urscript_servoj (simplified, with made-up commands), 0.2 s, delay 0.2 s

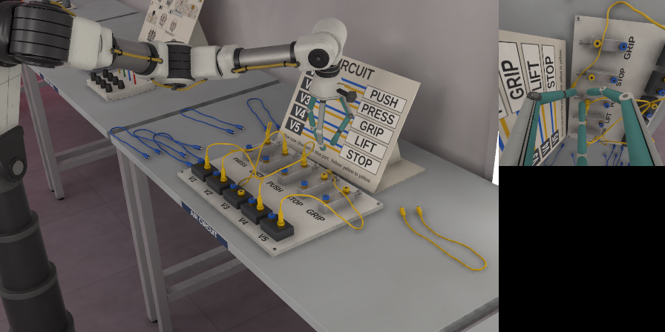R joints 62 5 79 84 127 103 -27, 527 -588 126, 12 8 -99, -56 83 0, 23, tips 0 -18 200, 16 9 200, -16 9 199. Torso joints 520. Base. Camera -910 -1111 902, 78 40 -48, 43 -90 -7
servoj([1.0782, 0.0861, 1.3775, 1.4712, 2.2236, 1.7950, -0.4644])
rq_move(221)
set_thumb([0.000, -0.018, 0.200])
set_index([0.016, 0.009, 0.200])
set_middle([-0.016, 0.009, 0.199])
set_torso([0.520])
set_base([0.000, 0.000, 0.0000])

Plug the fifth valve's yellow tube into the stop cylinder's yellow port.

servoj([1.1070, 0.0964, 1.3790, 1.3593, 2.2132, 1.7336, -0.3828])
rq_move(220)
set_thumb([0.000, -0.019, 0.200])
set_middle([-0.016, 0.010, 0.200])
